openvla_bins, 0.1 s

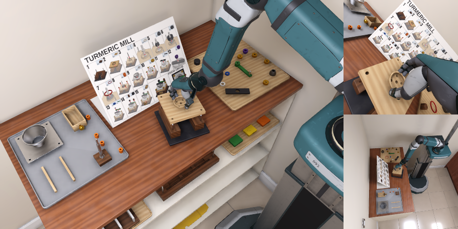R 34 -50 1182, 1 62 79, -70 -56 45, 49, tips 16 16 124, 21 79 125, 4 80 125. Base. Camera 1029, -1 -62 -78

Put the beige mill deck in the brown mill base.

128 128 128 129 128 127 92 128 128 128 128 128 128 128 128 128 128 128 128
